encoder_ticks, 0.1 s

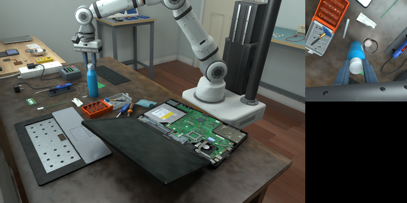R joints 27 30 78 0 73 -71, 591 -266 154, -1 0 -100, 70 -72 0, 27. Torso joints 305. Base. Camera 945 730 546, -50 -71 -49, -82 57 2
2350,2386,2934,2046,2876,1245,27,305,0,0,2048

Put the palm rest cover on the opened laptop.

2347,2375,2947,2046,2868,1240,22,305,0,0,2048
